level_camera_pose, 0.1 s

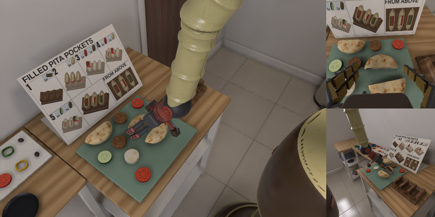R -78 771 554, -42 83 36, 65 0 76, 132. Camera 1635, 0 78 63, 100 0 0
R481693388458583536565500576132

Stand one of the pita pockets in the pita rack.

R479697389456582537565500576132
